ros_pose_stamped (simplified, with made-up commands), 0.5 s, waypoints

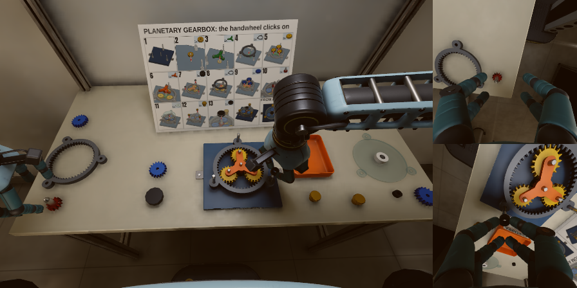R 355 -157 107, 10 -17 -98, 86 51 0, 14, tips 18 -15 131, 19 15 131, -19 8 129, -19 -8 129. L 291 366 134, 0 0 -100, -99 -17 0, 57, tips 18 36 131, 19 -37 131, -19 -36 131, -19 36 131. Base. Head -1 56. Camera 124 -1 539, 56 -1 -83, -2 -100 0
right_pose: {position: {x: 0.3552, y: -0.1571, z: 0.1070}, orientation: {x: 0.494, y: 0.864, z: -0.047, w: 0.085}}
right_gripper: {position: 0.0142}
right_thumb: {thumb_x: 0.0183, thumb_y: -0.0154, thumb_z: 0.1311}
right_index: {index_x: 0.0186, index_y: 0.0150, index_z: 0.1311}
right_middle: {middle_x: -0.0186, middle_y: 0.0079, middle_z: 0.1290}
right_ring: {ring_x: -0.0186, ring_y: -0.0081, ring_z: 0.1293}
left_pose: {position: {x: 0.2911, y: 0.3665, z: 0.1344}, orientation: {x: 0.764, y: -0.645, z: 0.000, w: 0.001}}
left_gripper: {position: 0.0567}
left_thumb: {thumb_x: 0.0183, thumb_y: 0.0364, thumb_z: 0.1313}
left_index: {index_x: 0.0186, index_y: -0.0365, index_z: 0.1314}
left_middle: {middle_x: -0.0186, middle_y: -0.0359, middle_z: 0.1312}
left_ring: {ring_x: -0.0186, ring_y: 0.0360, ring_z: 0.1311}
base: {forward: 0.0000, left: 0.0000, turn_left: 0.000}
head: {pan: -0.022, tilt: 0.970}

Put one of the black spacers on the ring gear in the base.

right_pose: {position: {x: 0.3540, y: -0.1567, z: 0.0935}, orientation: {x: 0.494, y: 0.864, z: -0.044, w: 0.082}}
right_gripper: {position: 0.0005}
right_thumb: {thumb_x: 0.0183, thumb_y: -0.0122, thumb_z: 0.1303}
right_index: {index_x: 0.0186, index_y: 0.0099, index_z: 0.1296}
right_middle: {middle_x: -0.0186, middle_y: 0.0082, middle_z: 0.1294}
right_ring: {ring_x: -0.0186, ring_y: -0.0084, ring_z: 0.1294}
left_pose: {position: {x: 0.2911, y: 0.3667, z: 0.1343}, orientation: {x: 0.764, y: -0.645, z: -0.001, w: 0.001}}
left_gripper: {position: 0.0564}
left_thumb: {thumb_x: 0.0183, thumb_y: 0.0363, thumb_z: 0.1313}
left_index: {index_x: 0.0186, index_y: -0.0362, index_z: 0.1314}
left_middle: {middle_x: -0.0186, middle_y: -0.0354, middle_z: 0.1316}
left_ring: {ring_x: -0.0186, ring_y: 0.0355, ring_z: 0.1316}
base: {forward: 0.0001, left: 0.0001, turn_left: 0.000}
